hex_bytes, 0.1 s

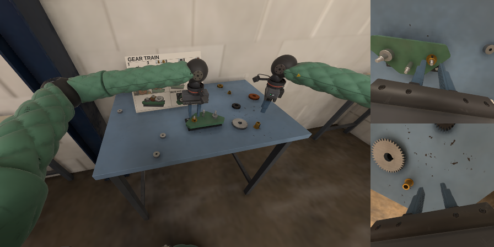R 402 417 567, 0 100 0, 44 0 90, 37. L 42 413 514, 0 100 0, -99 0 -12, 28. Camera 493, 0 68 73, 100 0 0

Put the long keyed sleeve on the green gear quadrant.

80D7187D2800800800A997C78DF7CF7FF7FE6A8BDC
